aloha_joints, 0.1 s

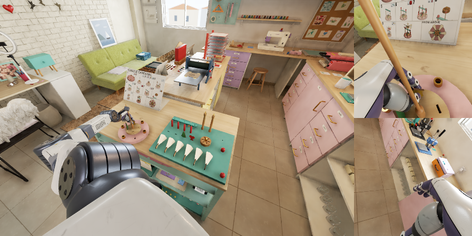R joints 102 40 -82 118 -112 102 -90, 514 -137 423, 0 0 -100, 96 -29 0, 96, tips 15 -12 123, 21 106 124, 4 106 125, -13 107 122, -28 104 102. L joints -42 53 39 65 79 -28 22, 278 797 71, 38 -14 -91, -39 -92 -2, 0, tips 15 -39 124, 24 -52 125, 6 -54 125, -10 -43 55, -22 -42 51. Torso joints 822. Head 51 42. Camera 103 65 720, 47 58 -67, 77 -63 0
[-0.730, 0.932, 0.681, 1.134, 1.376, -0.484, 0.382, 0.00, 0.015, -0.039, 0.124, 0.024, -0.052, 0.125, 0.006, -0.054, 0.125, -0.010, -0.043, 0.055, -0.022, -0.042, 0.051, 1.779, 0.695, -1.432, 2.064, -1.957, 1.776, -1.564, 1.00, 0.015, -0.012, 0.123, 0.021, 0.106, 0.124, 0.004, 0.106, 0.125, -0.013, 0.107, 0.122, -0.028, 0.104, 0.102, 0.822, 0.886, 0.733]

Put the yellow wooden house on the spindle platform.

[-0.698, 0.856, 0.725, 1.243, 0.900, -0.554, 0.890, 0.00, 0.017, -0.052, 0.118, 0.022, -0.045, 0.122, 0.006, -0.049, 0.122, -0.010, -0.044, 0.055, -0.021, -0.041, 0.051, 1.779, 0.694, -1.432, 2.062, -1.957, 1.776, -1.565, 1.00, 0.015, -0.012, 0.123, 0.021, 0.106, 0.124, 0.004, 0.106, 0.125, -0.013, 0.107, 0.122, -0.028, 0.104, 0.102, 0.821, 0.885, 0.733]
